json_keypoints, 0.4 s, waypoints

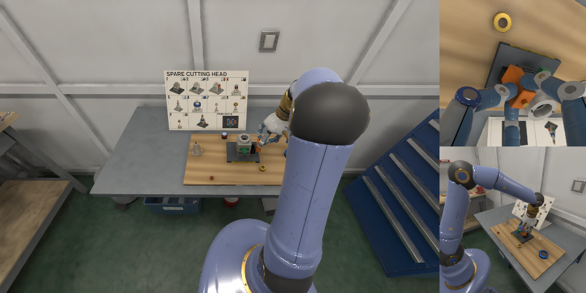R 488 -56 126, 4 28 -96, 21 94 28, 13, tips 0 -2 143, 18 8 145, -20 10 145. Base. Camera 19 147 647, 66 -3 -75, -5 -100 0
{"arm": {"points": [483.9, -90.3, 241.4, 484.7, -72.0, 121.7, 491.6, -41.0, 131.1], "thumb": [0.0, -2.4, 143.1], "index": [17.5, 8.3, 144.9], "middle": [-19.8, 9.5, 145.1]}, "base": [0.0, 0.0, 0.000]}

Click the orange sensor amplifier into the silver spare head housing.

{"arm": {"points": [524.4, -84.0, 222.8, 525.7, -62.9, 103.5, 527.7, -30.8, 114.0], "thumb": [0.0, 15.2, 130.5], "index": [-15.4, -4.7, 121.9], "middle": [12.3, -5.1, 123.2]}, "base": [0.1, 0.2, 0.000]}
